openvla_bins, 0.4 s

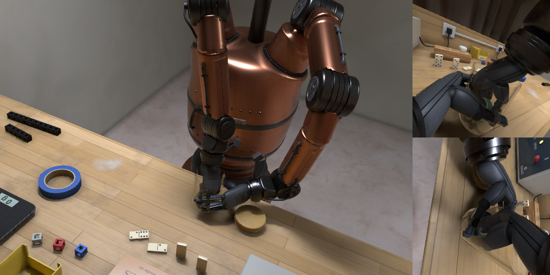R -6 158 1097, -38 54 75, 21 84 -50, 4, tips 12 29 104, 13 52 104, 6 38 54, -9 36 48. L 2 150 1070, -85 -7 52, 49 -46 74, 81, tips 20 11 103, 22 -91 103, 5 -82 105, -9 -81 102. Camera 1562, 11 -79 -60

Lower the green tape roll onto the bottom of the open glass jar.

128 128 128 128 128 128 69 129 124 128 128 132 129 128 126 133 128 125 135 128 128 128 128 128 128 221 128 128 128 128 128 128 128 128 128 128 128 128
